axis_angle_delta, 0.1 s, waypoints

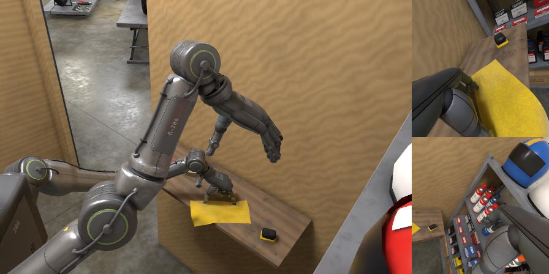R 709 14 630, 0 0 -100, 100 0 0, 114, tips 18 -13 147, 25 124 148, 5 125 149, -15 125 145, -33 123 122. L 767 416 17, 0 1 -100, -99 11 0, 76, tips 18 9 148, 18 -119 149, 7 -52 89, -12 -48 78, -26 -46 71. Camera 550 -547 1081, 11 80 -59, 99 -10 6

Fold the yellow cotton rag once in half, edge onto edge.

right position: 0.0 0.0 0.0; rotation: 0.81 -0.58 0.00 0.1
left position: -0.9 -1.4 -0.5; rotation: -0.04 0.08 -1.00 13.7; gripper: 7.5; thumb: 0.0 0.0 0.0; index: 0.1 0.3 0.1; middle: 0.0 0.0 -0.1; ring: 0.0 0.0 0.0; little: 0.1 0.1 -0.1
